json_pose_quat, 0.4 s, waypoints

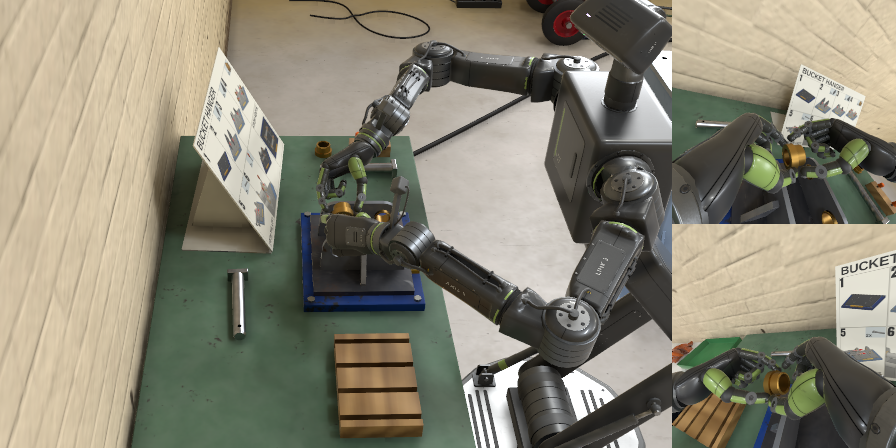R 557 103 1034, -2 82 -57, 100 2 0, 29, tips 15 16 124, 15 78 126, 6 43 74, -10 41 64, -21 39 58. L 554 130 1026, 2 -89 -45, -100 -3 1, 21, tips 15 -22 124, 16 -72 125, 6 -45 63, -10 -43 56, -22 -42 51. Base. Camera 646 1501 2072, -4 -79 -61, -100 3 3
{"right": {"position": [0.557, 0.103, 1.034], "rotation": [0.329, -0.621, -0.634, -0.323], "gripper": 0.029, "thumb": [0.015, 0.016, 0.124], "index": [0.015, 0.078, 0.126], "middle": [0.006, 0.043, 0.074], "ring": [-0.010, 0.041, 0.064], "little": [-0.021, 0.039, 0.058]}, "left": {"position": [0.554, 0.130, 1.026], "rotation": [0.368, 0.614, -0.590, 0.372], "gripper": 0.021, "thumb": [0.015, -0.022, 0.124], "index": [0.016, -0.072, 0.125], "middle": [0.006, -0.045, 0.063], "ring": [-0.010, -0.043, 0.056], "little": [-0.022, -0.042, 0.051]}, "base": [0.000, 0.000, 0.000]}

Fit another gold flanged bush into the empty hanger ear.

{"right": {"position": [0.557, 0.089, 1.036], "gripper": 0.030, "thumb": [0.016, 0.015, 0.124], "index": [0.015, 0.078, 0.125], "middle": [0.007, 0.044, 0.073], "ring": [-0.010, 0.040, 0.066], "little": [-0.022, 0.040, 0.059]}, "left": {"position": [0.555, 0.150, 1.016], "rotation": [0.367, 0.614, -0.591, 0.373], "gripper": 0.005, "thumb": [0.019, -0.048, 0.116], "index": [0.019, -0.046, 0.117], "middle": [0.006, -0.044, 0.062], "ring": [-0.010, -0.043, 0.055], "little": [-0.021, -0.041, 0.052]}}
